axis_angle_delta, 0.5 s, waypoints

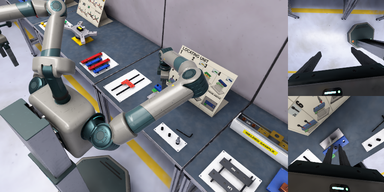R 607 -170 127, 0 0 -100, -83 -55 0, 22. L 78 571 316, 0 0 -100, 0 -100 0, 128. Base. Camera -199 -664 1069, 53 43 -73, 63 -78 0

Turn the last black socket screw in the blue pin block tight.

right position: 0.0 -0.1 -0.1; rotation: 0.00 0.00 1.00 72.3
left position: 0.0 0.1 0.0; rotation: 0.93 0.35 -0.04 0.3
base: 0.0 0.0 0.0
